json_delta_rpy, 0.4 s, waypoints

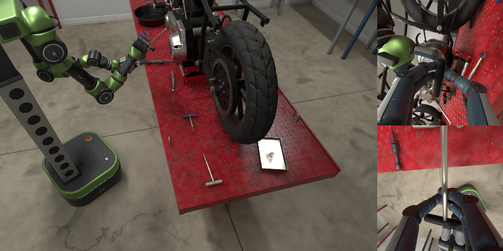R 572 -170 964, 13 22 -97, -48 -84 -26, 0, tips 0 -1 143, 12 5 146, -12 5 145. L 516 -168 975, 87 -50 0, -5 -8 -100, 9, tips 0 14 143, 12 -12 146, -12 -13 145. Base. Camera -165 -1317 1906, 47 46 -76, 72 -70 2

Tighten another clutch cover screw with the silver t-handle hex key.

{"right": {"position": {"x": 0.1, "y": 0.0, "z": 0.4}, "thumb": {"thumb_x": 0.0, "thumb_y": 8.9, "thumb_z": -4.3}, "index": {"index_x": 0.0, "index_y": -7.4, "index_z": -3.5}, "middle": {"middle_x": 0.0, "middle_y": -6.9, "middle_z": -3.6}}, "left": {"position": {"x": -0.1, "y": 0.1, "z": -5.4}, "rotation": {"roll": 12.3, "pitch": -6.9, "yaw": -0.8}, "grip": 0.00, "thumb": {"thumb_x": 0.0, "thumb_y": -19.2, "thumb_z": -9.1}, "index": {"index_x": 0.0, "index_y": 18.9, "index_z": -8.9}, "middle": {"middle_x": 0.0, "middle_y": 18.9, "middle_z": -8.9}}}
